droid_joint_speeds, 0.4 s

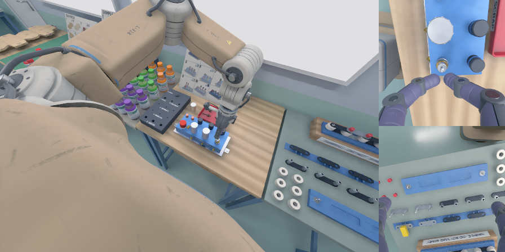R joints 132 3 137 76 52 51 101, 452 -433 275, 0 0 -100, 0 100 0, 126, tips 0 -74 146, 0 74 147. L joints 101 18 -114 103 -68 5 7, 369 165 93, 0 0 -100, 98 22 0, 4, tips 0 10 145, 0 -10 145. Torso joints 608. Base. Head 44 55. Camera 69 49 576, 41 40 -82, 70 -72 0

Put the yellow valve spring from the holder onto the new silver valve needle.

[0.00, 0.00, 0.00, 0.00, 0.00, 0.00, 0.00, 0.00, 0.000, 0.000, 0.000, 0.000, 0.000, 0.000, 0.09, 0.29, -0.01, 0.24, -0.04, -0.01, -0.09, 0.78, 0.000, 0.009, 0.001, 0.000, -0.010, 0.001, 0.000, 0.000, 0.000, 0.000, 0.00, 0.00]
